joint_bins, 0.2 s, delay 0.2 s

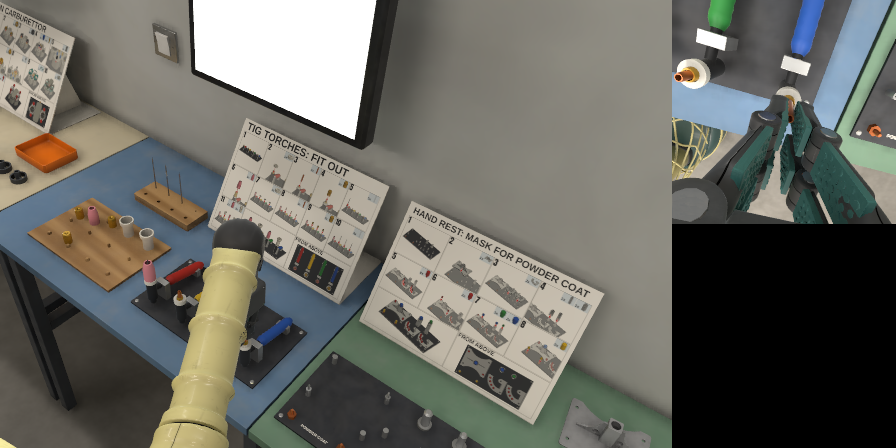R joints 154 85 37 118 -81 -97 32, 551 -519 131, 0 0 -100, 0 -100 0, 7. Torso joints 553. Base. Camera 21 -1010 1026, 66 39 -64, 57 -81 10

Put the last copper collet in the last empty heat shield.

128 128 128 128 128 128 128 1 128 128 128 128
